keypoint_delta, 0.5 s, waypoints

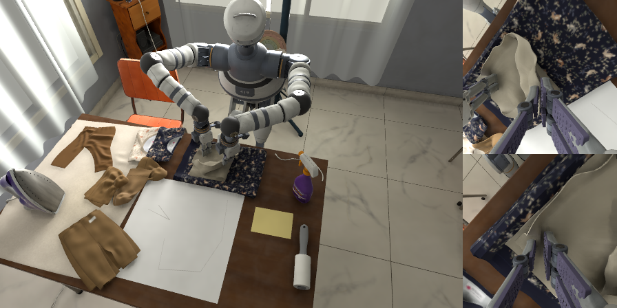R -151 1038 850, -2 100 3, 53 3 -85, 12. L -50 954 732, -10 98 17, 51 20 -83, 2. Camera 1064, -3 78 62, 100 3 0

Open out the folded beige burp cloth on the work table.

R499495500503500494497499505 L501496502499500501503502493
